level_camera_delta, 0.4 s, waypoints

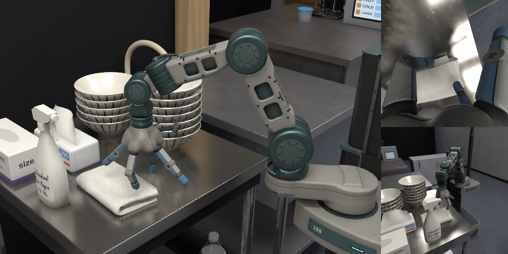R -122 693 1139, 1 100 0, -42 0 -91, 70, tips 0 -44 158, 124 0 138, 0 44 157, -124 0 138. Camera 1583, 0 43 90, 100 -1 0

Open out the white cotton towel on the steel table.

R450506517500468501501t500500500i500500500m500500500r500500500
